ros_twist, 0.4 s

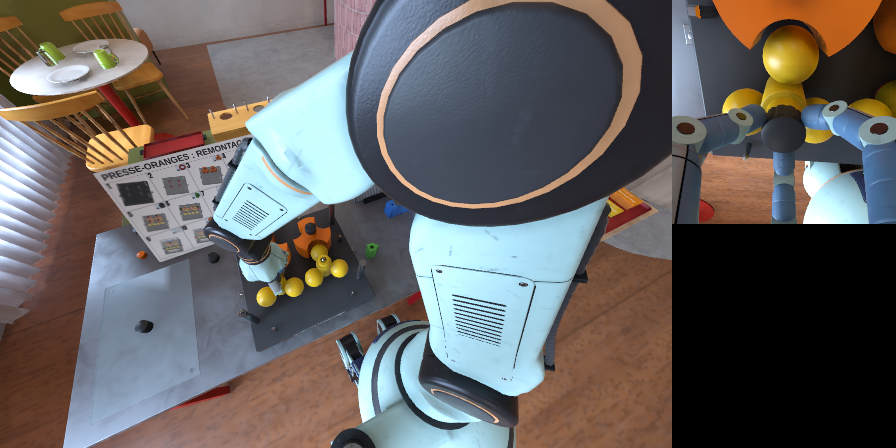R 274 256 934, 0 0 -100, -41 -91 0, 31, tips 0 -24 146, 21 12 145, -20 11 146. Base. Camera 38 183 1489, 49 -21 -85, -38 -92 0

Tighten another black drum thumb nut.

twist: {linear: {x: 0.000, y: 0.000, z: 0.000}, angular: {x: 0.00, y: 0.00, z: 0.00}}
gripper: {position: 0.045}
thumb: {thumb_x: 0.000, thumb_y: -0.016, thumb_z: 0.002}
index: {index_x: 0.012, index_y: 0.007, index_z: 0.001}
middle: {middle_x: -0.015, middle_y: 0.008, middle_z: 0.002}
cmd_vel: {linear: {x: 0.000, y: 0.000}, angular: {z: 0.000}}
